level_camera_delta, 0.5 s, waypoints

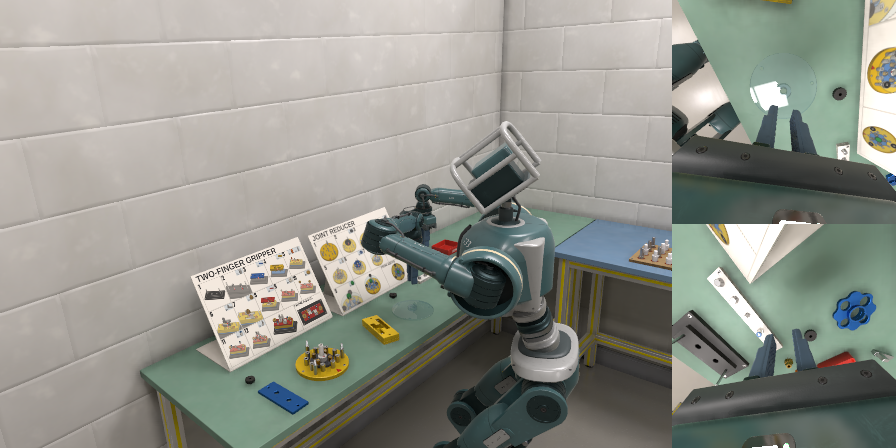R 313 748 1982, 1 100 -1, -42 1 91, 24. L 215 742 1625, -1 100 0, -30 0 95, 19. Base. Camera 861, -2 31 95, 100 6 0

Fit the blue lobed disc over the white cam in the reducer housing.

R467510634500500500500 L500500500 B500500500
